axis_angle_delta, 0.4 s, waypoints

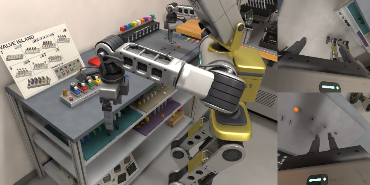R 260 -656 114, 0 1 -100, -27 96 0, 28. L 385 383 317, 0 0 -100, 0 -100 0, 110. Base. Camera 225 938 805, 12 -80 -59, -99 -16 1

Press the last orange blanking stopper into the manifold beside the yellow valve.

right position: -6.9 -10.4 -1.5; rotation: -0.02 -0.01 -1.00 14.7
left position: 0.0 0.0 0.0
base: 0.0 0.0 0.0
